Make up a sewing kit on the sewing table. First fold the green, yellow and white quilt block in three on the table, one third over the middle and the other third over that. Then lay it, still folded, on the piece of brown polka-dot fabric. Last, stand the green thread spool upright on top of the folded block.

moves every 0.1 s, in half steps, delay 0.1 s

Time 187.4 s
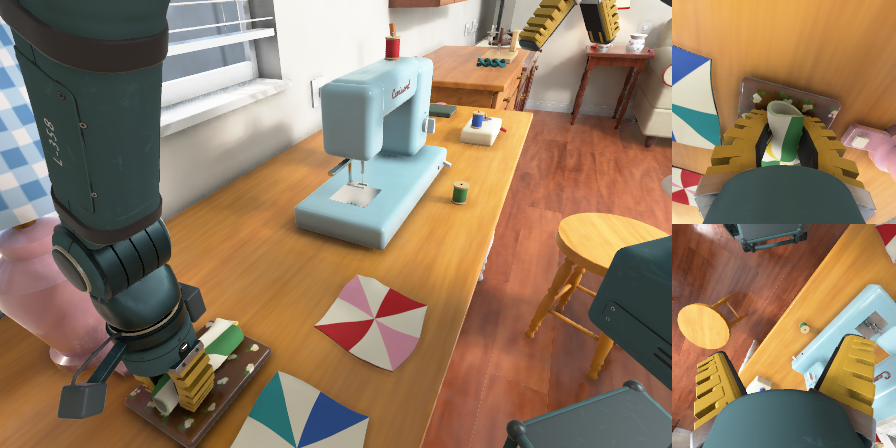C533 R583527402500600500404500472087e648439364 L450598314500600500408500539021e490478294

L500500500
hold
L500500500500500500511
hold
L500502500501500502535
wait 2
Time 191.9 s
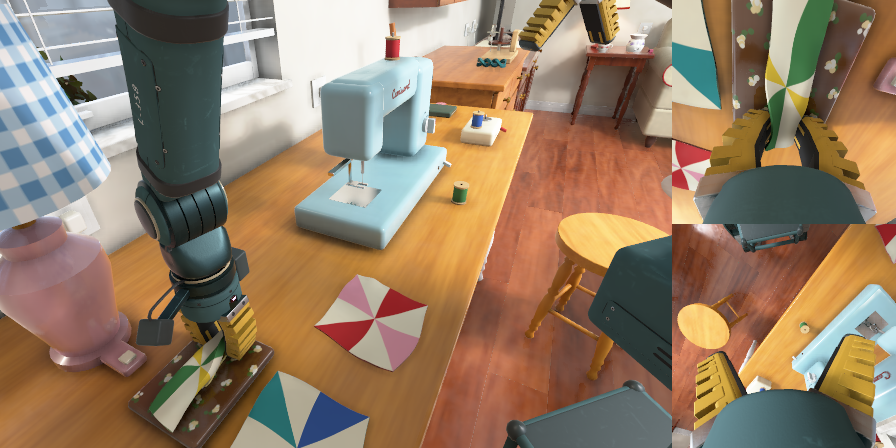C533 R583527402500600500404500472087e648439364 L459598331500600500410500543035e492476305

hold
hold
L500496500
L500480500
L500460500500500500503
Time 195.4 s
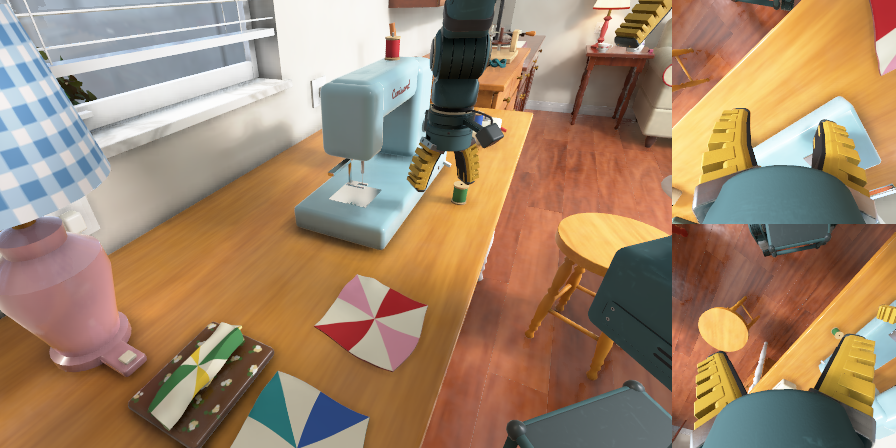C533 R616527400500600500404500472087e670433352 L543575394500600500404500473063e542454352

L564510589502488499500
L554512586
L544512584
L532510569
L523508549
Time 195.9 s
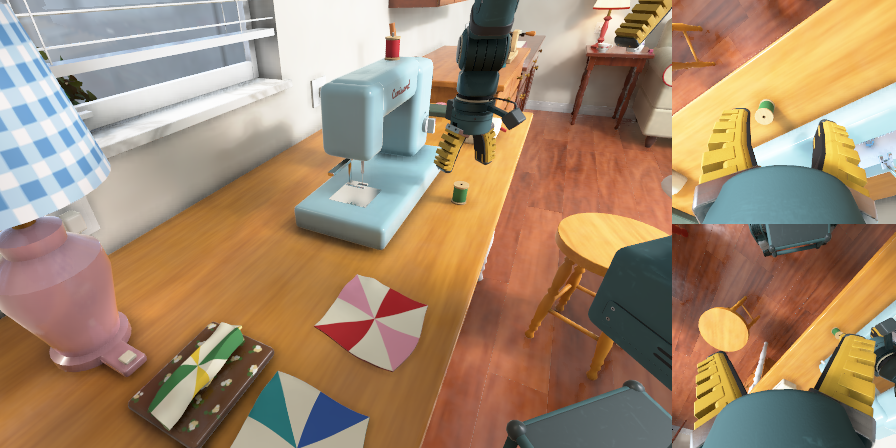C533 R616527400500600500404500472087e670433352 L558578417500600500407500464063e552463365

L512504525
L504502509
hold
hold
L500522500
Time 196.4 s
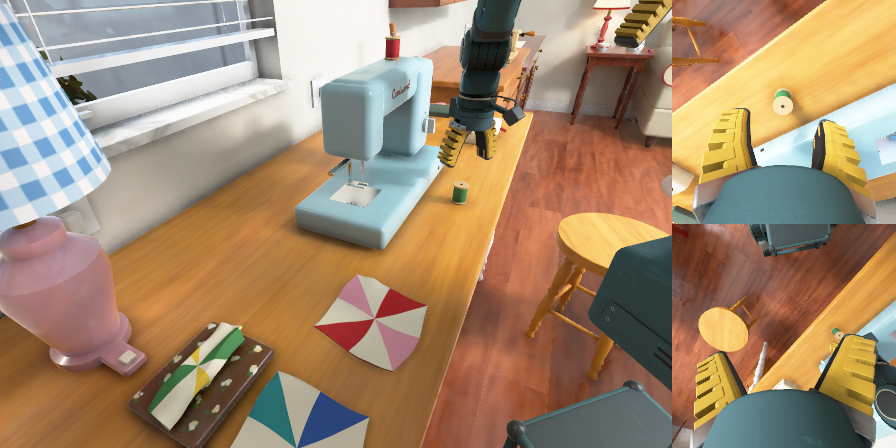C533 R616527400500600500404500472087e670433352 L561579424500600500407500464063e555467368

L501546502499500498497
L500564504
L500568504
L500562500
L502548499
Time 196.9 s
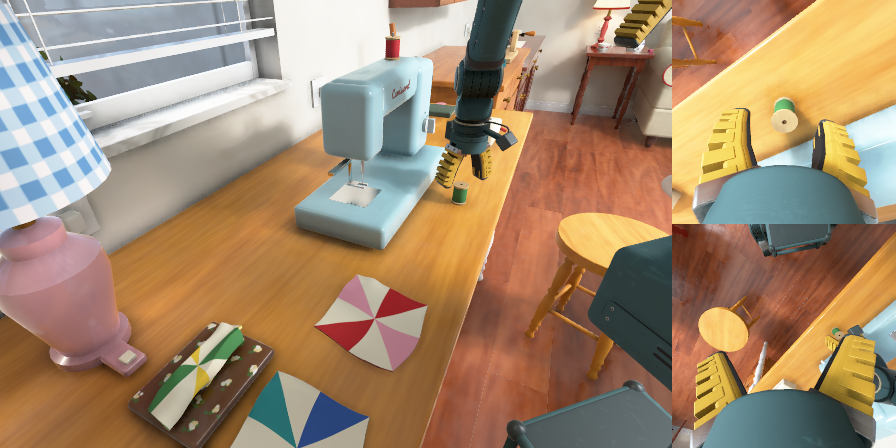C533 R616527400500600500404500472087e670433352 L561592425501600500407501464062e555475373

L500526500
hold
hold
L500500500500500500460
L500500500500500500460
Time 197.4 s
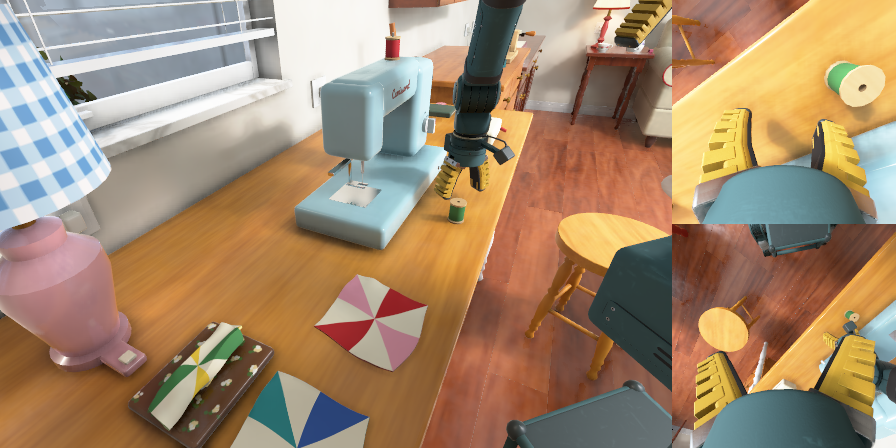C533 R616527400500600500404500472087e670433352 L561597425501600500407501464058e555480375

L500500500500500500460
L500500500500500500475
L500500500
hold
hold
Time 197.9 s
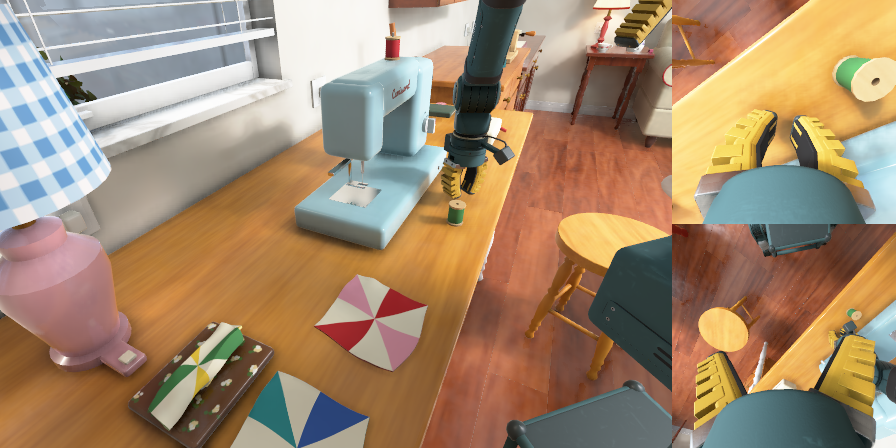C533 R616527400500600500404500472087e670433353 L562597425501600500407501464008e555480375

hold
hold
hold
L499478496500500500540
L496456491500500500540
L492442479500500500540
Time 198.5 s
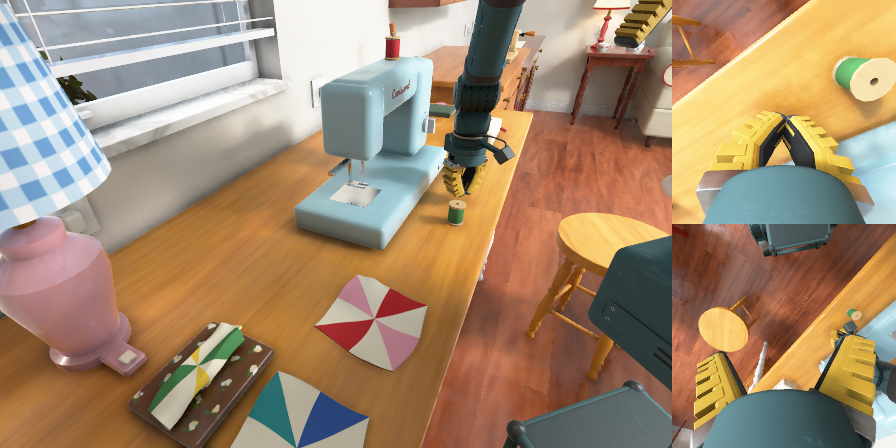C533 R616527400500600500404500472087e670433353 L561596424501600500407501464000e555479375

L487446466500500500540
L480464452500500500540
L473484440498500501540
L473498433498500501529
L474508437
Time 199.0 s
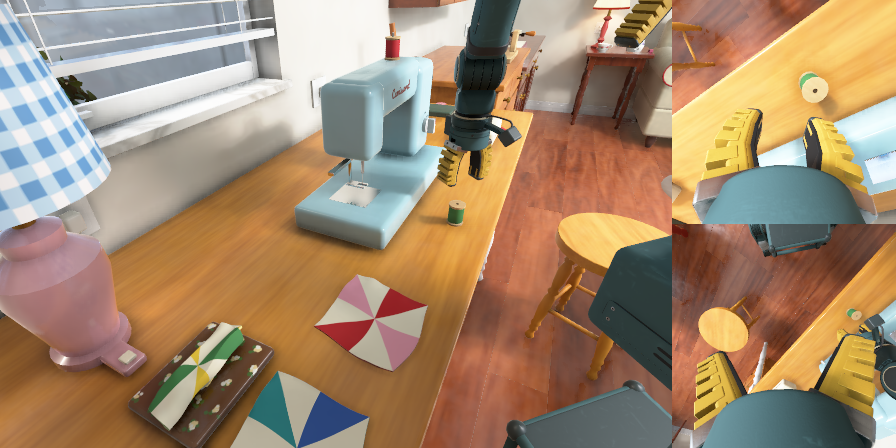C533 R616527400500600500404500472087e670433353 L557585414500600500407500464049e552466367

L481532456
L491554476
L496558491
L499544496500500500460
L499524498501500502460
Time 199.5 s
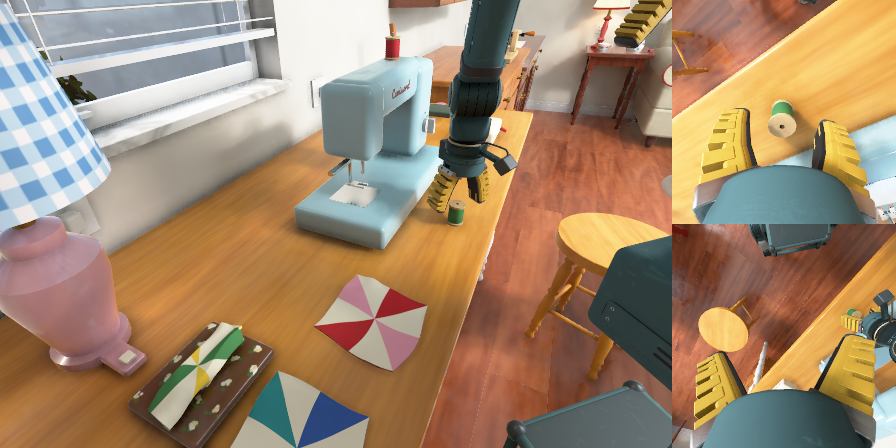C533 R616527400500600500404500472087e670433353 L553594404500600500407500464064e550469368

L500508500501500502460
L501500502501500502460
L500500500500498500460
L500500500500500500490
L500502500500500500490
